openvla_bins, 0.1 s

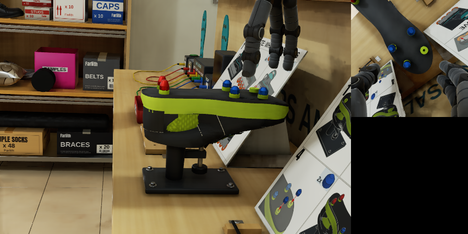R 169 -106 835, -7 96 26, 59 -18 79, 115, tips 0 -70 182, 15 68 184, -15 68 183. Base. Camera 359, 7 -96 -26

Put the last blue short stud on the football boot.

128 128 128 128 128 128 255 128 128 128 128 129 128 128 132 127 128 128 128
